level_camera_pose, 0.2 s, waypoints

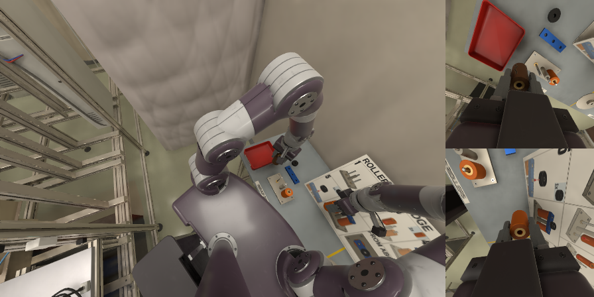R 453 643 68, 1 100 0, 93 -1 37, 38. L 262 639 280, 1 100 -1, 69 -1 -72, 37. Base. Camera 1689, 0 89 46, 100 0 0
R613661267501600500593499537038 L565660320501600499569499428037 B500500500

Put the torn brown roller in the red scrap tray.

R603658275500600500593500537024 L563660328500600499531499405025
